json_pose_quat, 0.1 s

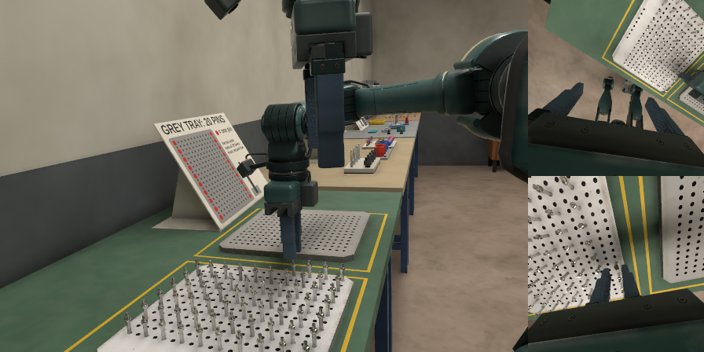R 429 -141 62, 0 0 -100, -33 -94 0, 20. L 397 126 268, 0 0 -100, 0 -100 0, 110. Base. Camera 436 520 319, 5 -98 -19, -100 -4 -7
{"right": {"position": [0.429, -0.141, 0.062], "rotation": [0.002, 0.986, -0.167, 0.001], "gripper": 0.020}, "left": {"position": [0.397, 0.126, 0.268], "rotation": [0.000, 1.000, 0.001, 0.000], "gripper": 0.110}, "base": [0.000, 0.000, 0.000]}

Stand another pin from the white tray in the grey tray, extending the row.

{"right": {"position": [0.428, -0.142, 0.050]}}
